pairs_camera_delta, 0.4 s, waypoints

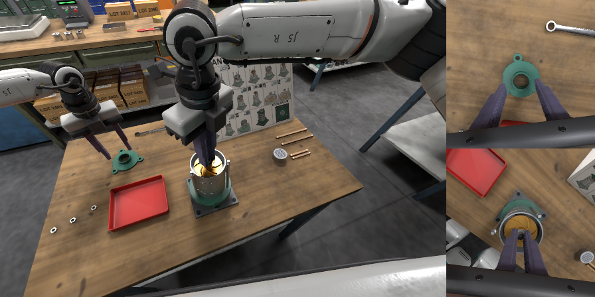R -39 23 410, 0 64 77, 63 -60 50, 12. L -358 6 577, 0 64 77, 81 -45 38, 56. Base. Head -7 50. Camera 512, 0 -64 -77

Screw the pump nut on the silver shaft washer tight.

R: position x=+0 y=-1 z=+0 rotation rx=+0.0 ry=+10.9 rz=+13.1 grip=-3 | L: position x=+0 y=+0 z=-1 rotation rx=+0.1 ry=+0.1 rz=+0.0 | base forward=+0 left=+0 turn_left=+0.0 | head pan=+0.4 tilt=-0.1
